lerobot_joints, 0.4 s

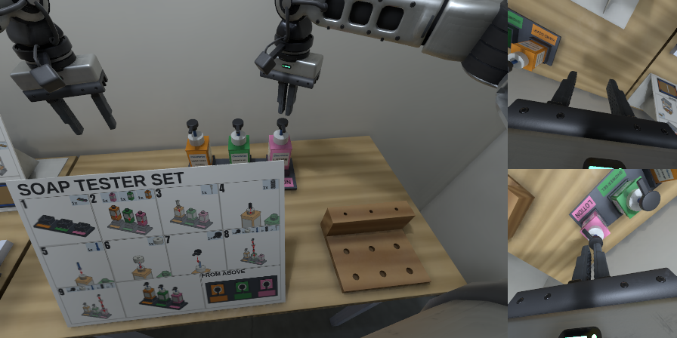R joints 94 40 -92 80 -88 91 85, 524 -225 231, 1 0 -100, 69 72 0, 7. L joints 96 27 -92 67 -85 92 39, 556 168 252, 0 0 -100, 2 100 0, 50. Torso joints 484. Base. Head -17 49. Camera 115 -23 535, 63 -20 -75, -30 -96 0
{"right_j1.pos": 93.9, "right_j2.pos": 39.7, "right_j3.pos": -91.9, "right_j4.pos": 80.5, "right_j5.pos": -87.6, "right_j6.pos": 91.0, "right_j7.pos": 84.6, "right_grip.pos": 6, "left_j1.pos": 96.2, "left_j2.pos": 26.8, "left_j3.pos": -92.5, "left_j4.pos": 67.1, "left_j5.pos": -85.0, "left_j6.pos": 92.4, "left_j7.pos": 39.3, "left_grip.pos": 46, "t1.pos": 484.4, "forward.pos": 0.0, "left.pos": 0.0, "turn_left.pos": 0.0, "pan.pos": -17.2, "tilt.pos": 48.7}

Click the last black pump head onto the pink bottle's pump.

{"right_j1.pos": 99.9, "right_j2.pos": 45.2, "right_j3.pos": -88.5, "right_j4.pos": 91.5, "right_j5.pos": -82.9, "right_j6.pos": 98.4, "right_j7.pos": 90.8, "right_grip.pos": 55, "left_j1.pos": 96.2, "left_j2.pos": 26.8, "left_j3.pos": -92.5, "left_j4.pos": 67.1, "left_j5.pos": -85.0, "left_j6.pos": 92.4, "left_j7.pos": 39.3, "left_grip.pos": 46, "t1.pos": 484.5, "forward.pos": 0.0, "left.pos": 0.0, "turn_left.pos": 0.0, "pan.pos": -17.2, "tilt.pos": 48.7}
